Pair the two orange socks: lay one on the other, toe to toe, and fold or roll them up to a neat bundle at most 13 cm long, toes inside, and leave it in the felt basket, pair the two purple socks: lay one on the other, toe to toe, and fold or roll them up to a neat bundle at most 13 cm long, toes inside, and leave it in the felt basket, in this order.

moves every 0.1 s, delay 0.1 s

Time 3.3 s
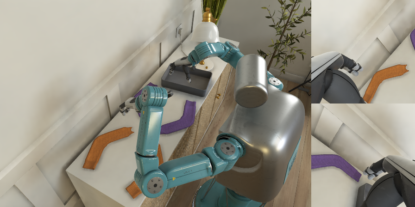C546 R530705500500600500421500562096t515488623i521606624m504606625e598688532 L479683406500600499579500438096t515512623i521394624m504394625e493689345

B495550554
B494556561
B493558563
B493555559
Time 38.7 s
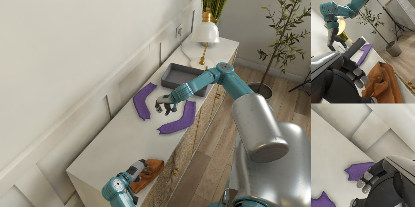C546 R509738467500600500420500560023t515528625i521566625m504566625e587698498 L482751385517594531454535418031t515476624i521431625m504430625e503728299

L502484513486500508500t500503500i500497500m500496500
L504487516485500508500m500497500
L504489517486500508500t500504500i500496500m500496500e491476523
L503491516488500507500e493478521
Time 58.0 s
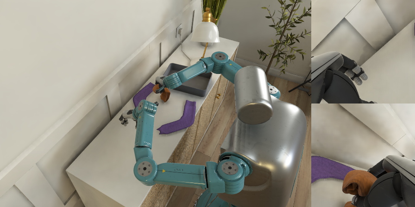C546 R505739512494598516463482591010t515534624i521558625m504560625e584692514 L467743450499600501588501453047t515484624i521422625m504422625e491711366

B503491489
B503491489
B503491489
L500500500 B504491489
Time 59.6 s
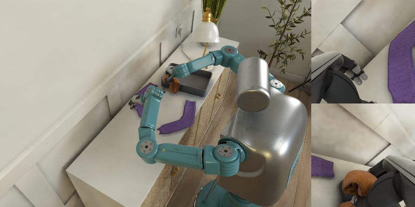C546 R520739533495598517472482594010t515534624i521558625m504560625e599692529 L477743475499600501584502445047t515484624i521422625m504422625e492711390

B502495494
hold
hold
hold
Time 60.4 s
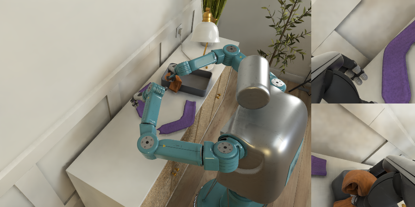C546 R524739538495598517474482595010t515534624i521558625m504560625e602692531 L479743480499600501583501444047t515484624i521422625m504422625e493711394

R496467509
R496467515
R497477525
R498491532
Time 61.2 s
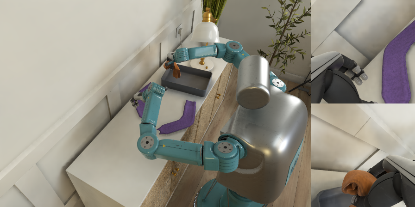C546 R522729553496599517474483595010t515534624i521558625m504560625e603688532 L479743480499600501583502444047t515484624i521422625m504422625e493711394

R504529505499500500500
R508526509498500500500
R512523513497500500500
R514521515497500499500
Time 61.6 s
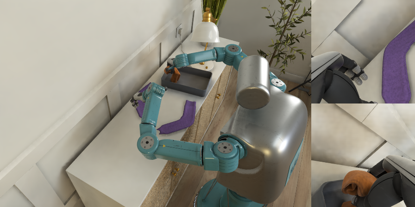C546 R524741556496599515474484595010t515534624i521558625m504560625e605693533 L479743480499600501583501444047t515484624i521422625m504422625e493711394

R514519516497499499500
R514519515497500499500
R513519513497500499500
R511518512497500499500
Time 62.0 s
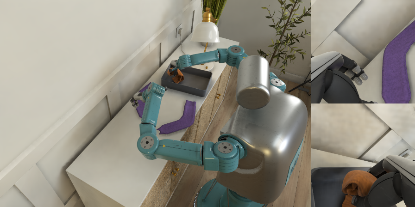C546 R530749562497599511473489596010t515534624i521558625m504560625e611697536 L479743480499600501583502444047t515484624i521422625m504422625e493711394

R510517511497500499500
R508514508498500500500
R505508505499500500500
hold
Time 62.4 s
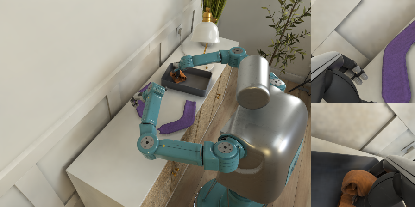C546 R534756566498600507473493596010t515534624i521558625m504560625e615700538 L479743480499600501583501444047t515484624i521422625m504422625e493711394

hold
hold
R500500497t500499500i500501500m500501501
R501500494i500502500
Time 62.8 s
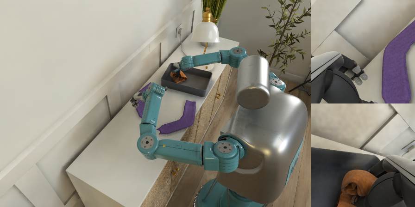C546 R534757567498600507473493596010t515534624i521558625m504560625e615701538 L479743480499600501583501444047t515484624i521422625m504422625e493711394

R502500493t500493500i500508500m500506500
R502500493t500497500i500503500m500502500
R502500493t500493500i500507500m500506500
R502499493t500498500i500502500m500501500
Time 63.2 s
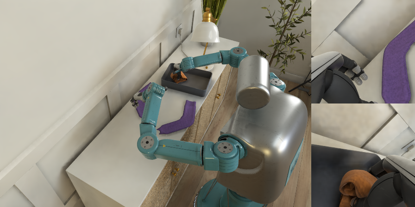C546 R535757564498600507473493596019t515530624i521564625m504564625e616701538 L479743480499600501583501444047t515484624i521422625m504422625e493711394

R503496493t500493500i500507500m500507500
R503492492501500500500t500489500i500511500m500511500
R501482494503500501500t500484500i500515500m500516500
R499472496504500501500t500482500i500517500m500517500
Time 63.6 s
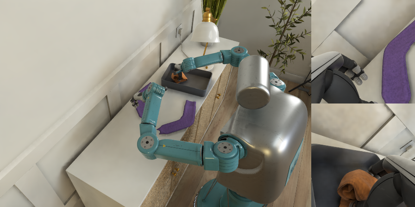C546 R536755560498600508473492596037t515521625i521573625m504573626e617700538 L479743480499600501583501444047t515484624i521422625m504422625e493711394

R495467494505500502500t500482500i500518500m500518500
R491468490505500501500t500487500
R488474488504500501500
R489480489
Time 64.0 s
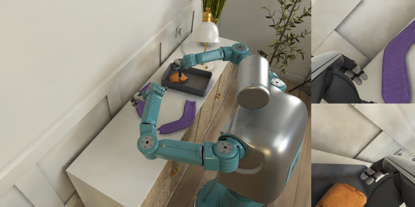C546 R533741558496599515473484595076t515502625i521593626m504593626e616694538 L479743480499600501583501444047t515484624i521422625m504422625e493711394

R493490493501500500500
hold
R500500500
hold
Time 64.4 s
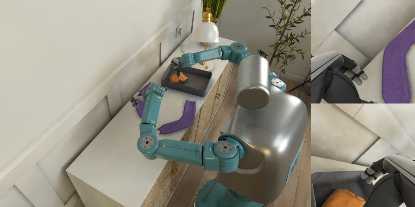C546 R531737555495599517473483595079t515500625i521593626m504594626e612692536 L479743480499600501583501444047t515484624i521422625m504422625e493711394

hold
hold
R500510504498497499500t500495500i500505500m500505500
R499521509495494498500t500497500i500504500m500504500
R499527511493493498500t500492500i500506500m501508500
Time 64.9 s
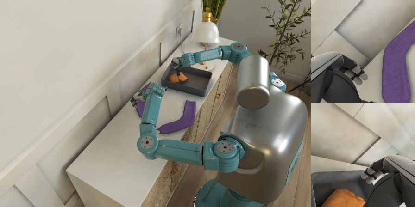C546 R531738555495599516473483595079t515500625i521594626m504594626e613693537 L479743480499600501583501444047t515484624i521422625m504422625e493711394

R499527509493493498500i500505500
R500524505494494498500
R500522502495496498500
R500519501496498499500
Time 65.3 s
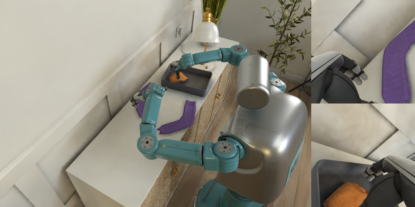C546 R531750559498600505462494592096t515491624i521602625m504602626e615697538 L479743480499600501583501444047t515484624i521422625m504422625e493711394

R500517500496499499500
R500510500
hold
R500500500500500500500
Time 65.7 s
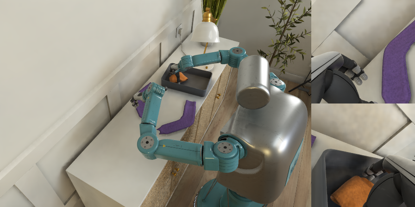C546 R531757559500600500460500592096t515491624i521602625m505602626e614700537 L479743480499600501583501444047t515484624i521422625m504422625e493711394

Rt500505501i500499500m500498500
Rt500511501i500494500m500492500
Rt500514501i500489500m500489500
Rt500511500i500489500m500489500
Rt500509500i500490500m500488500
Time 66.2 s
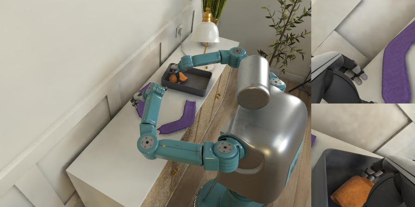C546 R531757559500600500460500592080t515501625i521596626m505595626e614700538 L479743480499600501583501444047t515484624i521422625m504422625e493711394

Rt500509500i500489500m500488500
Rt500510500i500490500m500488500
Rt500509500i500489500m499488500
Rt500509500i500489500m499488500
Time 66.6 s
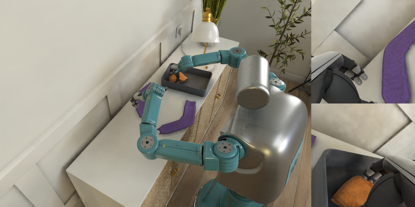C546 R531757559500600500460500592055t515512625i521582626m505581626e614700538 L479743480499600501583501444047t515484624i521422625m504422625e493711394

Rt500509500i500488500m500489500
Rt500510500i500494500m500494500
Rt500504499i500494499m500496499
Ri500498499
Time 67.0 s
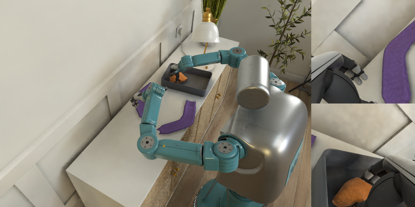C546 R531757559500600500460500592031t515523625i521570626m504568626e614700538 L479743480499600501583501444047t515484624i521422625m504422625e493711394

Rt501512496i500489497m500494498
Rt503525492i499483495m500491497
Rt504533488i499478493m501488496
Rt503522491i499486495
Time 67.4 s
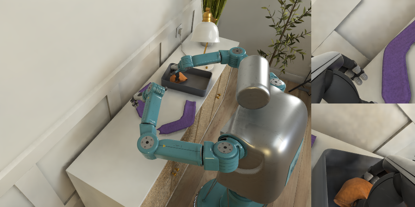C546 R531757559500600500460500592012t516534622i521560623m504563624e614700537 L479743480499600501583501444047t515484624i521422625m504422625e493711394

R501498501t501511496i500491497m500496499
R506491503504502501500t501506498i500494498m500497500
R512485506507505503500t500502500i500496500m500498501
R517485508508506503500t500500501i500497500
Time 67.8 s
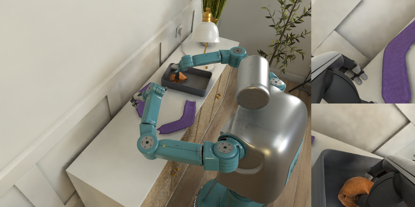C546 R532755560499600502461498592005t516539621i521558623m504559623e615700538 L479743480499600501583501444047t515484624i521422625m504422625e493711394

R520488510507506503500t500498501i500498500m500499500
R521493511506505502500t500498501i500499500m500499500
R520500510504504501500t500498501
R512508506500502500500t500498501i500500501
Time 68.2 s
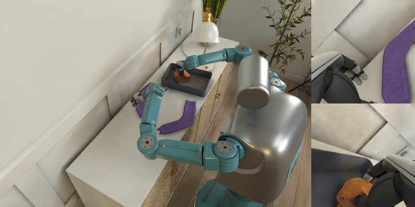C546 R538750563495599512469487594007t515536623i521558624m504559624e623698540 L479743480499600501583501444047t515484624i521422625m504422625e493711394

R502515501496501498500t500498501
R494515497494499497500
R492511496494497498500
R495505497
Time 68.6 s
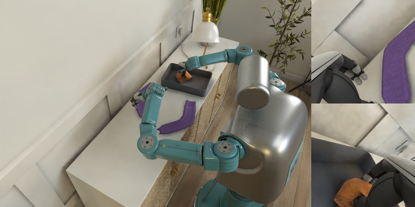C546 R542755565497600509470490595011t515533624i521558625m504558625e624700540 L479743480499600501583501444047t515484624i521422625m504422625e493711394

R498502499499499500500m500500501
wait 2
Rm500499500
R501500500t500499500i500501500m500501500
R502500500500501500500i500502500m500502500
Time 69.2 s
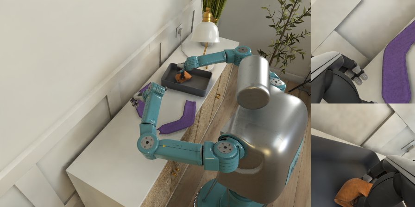C546 R540756564498600506468493595011t515532624i521558625m504558625e623700540 L479743480499600501583502444047t515484624i521422625m504422625e493711394

R504500501t500494500i500509500m500509500
R505500501501502500500t500499500i500504500m500504500
R505500501t500494500i500508500m500508500
R505500501t500498500i500502500m500502500
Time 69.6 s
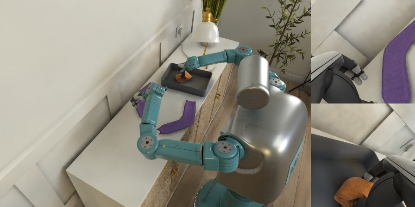C546 R542756564498600507470493595020t515529624i521564625m504564625e624700540 L479743480499600501583501444047t515484624i521422625m504422625e493711394

R505500502501501500500t500493500i500507500m500507500
R505500502t500498500i500502500m500502500
Rt500493500i500507500m500507500
Rt500489500i500510500m500510500
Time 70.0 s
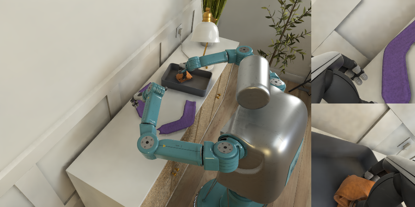C546 R544756565498600508471492595029t515525624i521569625m504569625e625700541 L479743480499600501583501444047t515484624i521422625m504422625e493711394

Rt500484500i500515500m500515500
Rt500482500i500517500m500517500
Rt500482500i500518500m500518500
Rt500486500i500514500m500514500
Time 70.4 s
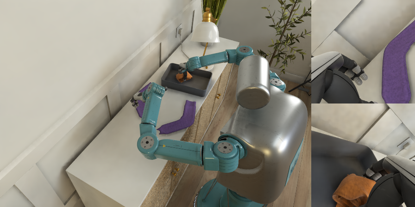C546 R544756565498600508471492595059t515510624i521584626m504584626e625700541 L479743480499600501583501444047t515484624i521422625m504422625e493711394

hold
hold
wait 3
R500499500
R500491500502501501500
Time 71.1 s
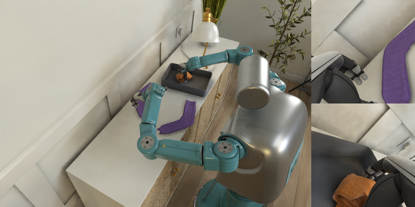C546 R544756565498600508471492595087t515496624i521598626m504598626e625700541 L479743480499600501583501444047t515484624i521422625m504422625e493711394

R499481499504501502500
R496473496505502502500
R493471493505502501500
R487474487504503501500
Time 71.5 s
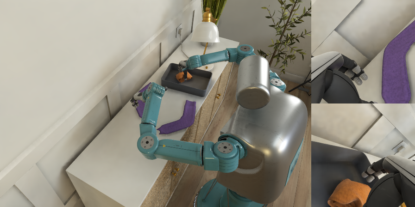C546 R543749564496599513473487595087t515496624i521598626m504598626e625698541 L479743480499600501583501444047t515484624i521422625m504422625e493711394

R482477483502503501500
R482483484501503500500
R486488487500503499500
R493494492
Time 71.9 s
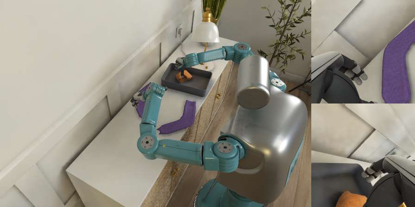C546 R537740559495598517477483596087t515496624i521598626m504598626e618694538 L479743480499600501583501444047t515484624i521422625m504422625e493711394

hold
hold
hold
hold
R492500493500499500500
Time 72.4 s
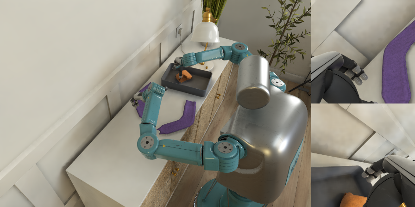C546 R535738557497599517479483596087t515496624i521598626m504598626e615693537 L479743480499600501583501444047t515484624i521422625m504422625e493711394

R484500484499498500500
R475500474498497500500
R470501470498496500500t501503500i500498500m500498500 L500500501500499500500
R468503474498492499500t501505501m500499500 L502501503500496500500
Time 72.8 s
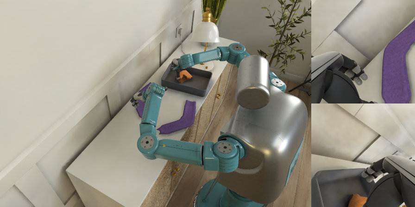C546 R529738551496599515476484596087t515496624i521598626m504598626e609693535 L479743480499600501583501444047t515484624i521422625m504422625e493711394

R469505482497488499500t501515502i500491502m500496500 L504502505500493500500
R473507492497485499500t500504500i500497500m500496500 L505503506500491500500
R476507499497483499500i500497499m500496499 L506503507500489500500
R478507502497482499500t499497499i500501499m500496500 L506503508500488500500
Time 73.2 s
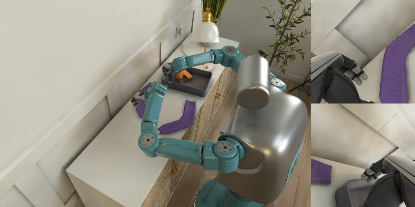C546 R517739543496599511464488592075t516504626i521593627m504595626e600694530 L480744482499600501586501450047t515484624i521422625m504422625e494712398

R479507504498482500500t500501499i500497499m500495500 L507503508500489500500
R480507504498482500500t500503500i500495500m500495500 L507503508500489501500
R480507503498482499500t500506500i500493500m500495500 L506503508500488501500
R479507503497482498500i500494500m500495500 L506503508500488500500
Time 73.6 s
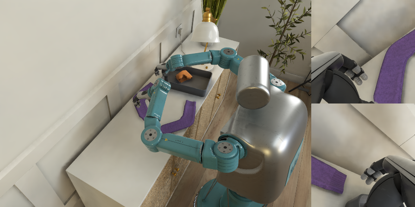C546 R507743544496600506439493579070t515505624i521589625m504589625e598696529 L483745485499600501594502466047t515484624i521422625m504422625e497712405

R479508504498483498500t500506500i500495500m500495500 L506503508500489500500
R481507504499484499500t500503500i500495500m500495500 L506503507500490500500
R483506503499486499500t500503500i500495500m500495500 L505503506500491500500
R490503502499491500500t500503500i500495500m500495500 L504502504500494500500
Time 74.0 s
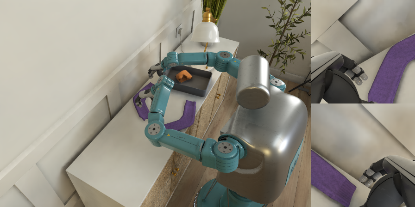C546 R498746545498600502421497561058t515510625i521583625m504583625e592699524 L486747488498600500598502482047t515484624i521422625m504422625e501713412

Rt500504500
Rt500504500
R500500500t500507499i500495499m500497499
Rt501514498i500490499m500494499 L499500500
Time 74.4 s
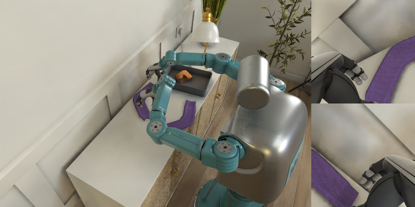C546 R496747546498600501416498554049t515514625i521578625m504578625e590700522 L487747489498600500599502488047t515484624i521422625m504422625e502713415

R500506500t499500500i500501500m499500500 L499506500
R500517499500500499500t500496501m500502501 L500516500
R500526499 L500525500e501510497
R499528500t500497500 L500528499e501511497
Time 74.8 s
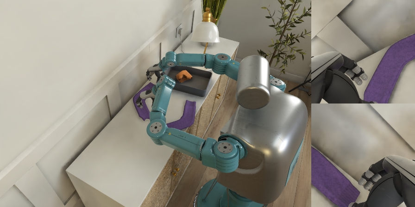C546 R496750546498600501416498555042t515519624i521576625m504576625e589701522 L487750489498600500599502488047t515484624i521422625m504422625e502714414

R500526500 L500525499e502511498
R500521499 L500521500e502510499
R500513500 L500514500
R500506500
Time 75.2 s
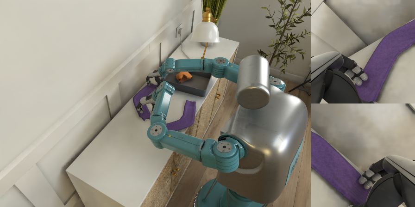C546 R496761545499600501416499554047t515516624i521578625m504578626e589706521 L486760489498600500599502488047t515484624i521422625m504422625e503719413

R501504500 L500502500
hold
Rt500506500i500495500m500495500 Lt500494500i500506500m500505500
Rt500512500i500489500m500489500 Lt500488500i500511500m500511500
Rt500512500i500488500m500488500 Lt500488500i500512500m500512500
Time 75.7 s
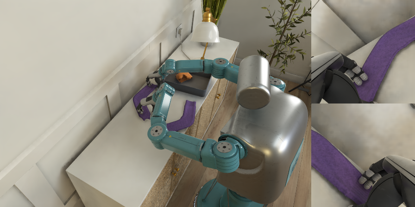C546 R496761545498600501416498554046t515516624i521577625m504577625e589707521 L486762489498600501599502488046t515484624i521423625m504423625e503719413

Rt500512500i500488500m500489500 Lt500489500i500511500m500512500
R500504501t501507498i500496499m500498499 Lt501494499i500505499m500502500
Rt502521494i500487496m500494498 Lt502479493i499515495m500506497
Rt504534486i499479492m500489496 Lt504467486i499523491m500511495
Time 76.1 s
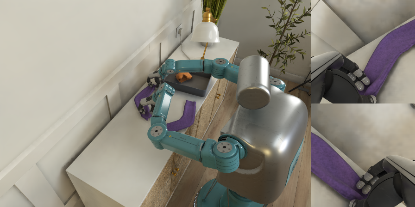C546 R496761545498600501416498554021t515528624i521564625m504564625e589707521 L486762489498600501599502488020t515471624i521435625m504436625e503719413

Rt504532486i499479492m500488496 Lt504468485i499522491m500512496
Rt503522489i499484493m500491497 Lt503478488i499516493
Rt503522488i500482492m500494498 Lt502477488i498518492m500506498
Rt503523488i500481492m500494498 Lt503476488i498519492m500506498
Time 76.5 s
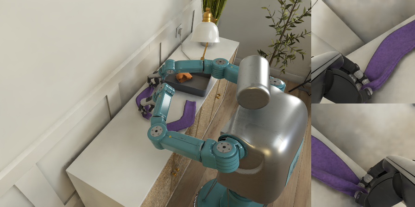C546 R496762545498600501416498554000t516543620i520557623m504555622e589707521 L487762489498600500599502488000t517457620i522443623m504443622e503720413

Rt503523488 Li501520492m500507498
Rt503522488i493484493m501494498 Lt504475487i502521491m501507498
Rt504523488i492486494m501492498 Lt503474486i499522490m501508497
hold
